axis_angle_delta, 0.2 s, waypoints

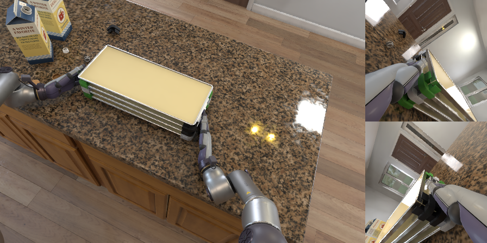R 630 -65 978, 25 97 -3, 96 -25 -16, 34, tips 61 115 82, 33 158 106, 6 171 109, -22 160 106. L 659 314 979, 3 -100 -3, -99 -3 17, 34, tips 61 -114 82, 33 -157 107, 6 -171 109, -22 -160 106. Camera 188 -155 1743, 52 11 -85, 32 -94 8

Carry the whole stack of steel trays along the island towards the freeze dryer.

right position: -0.6 2.4 1.5; rotation: 0.11 -0.57 0.82 10.0; gripper: 1.8; thumb: 0.0 0.0 0.0; index: 0.0 -0.3 0.3; middle: 0.0 -3.3 2.7; ring: 0.2 -1.7 1.6
left position: -0.8 -2.8 1.4; rotation: -0.20 -0.50 -0.84 10.5; gripper: 1.9; thumb: 0.0 0.0 0.0; index: 0.0 0.3 0.3; middle: 0.0 3.0 2.6; ring: 0.1 1.1 1.2
